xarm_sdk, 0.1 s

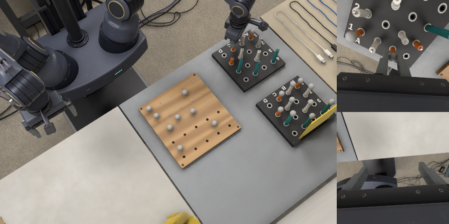R 384 -225 1060, 0 0 -100, 0 -100 0, 110. L 382 471 871, 0 0 -100, 43 -90 0, 18. Base. Camera 939 -141 2063, -36 19 -92, 56 83 -5
right.set_servo_cartesian([384.3, -224.8, 1059.7, -180.0, 0.1, 0.0])
right.set_gripper_position(850)
left.set_servo_cartesian([382.3, 471.2, 870.7, -180.0, 0.1, 25.4])
left.set_gripper_position(138)
base.move(0.0, 0.0, 0.0)

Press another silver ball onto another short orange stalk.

right.set_servo_cartesian([384.5, -224.7, 1059.6, -180.0, 0.1, 0.0])
left.set_servo_cartesian([382.4, 470.7, 868.0, -180.0, 0.1, 25.4])
left.set_gripper_position(247)
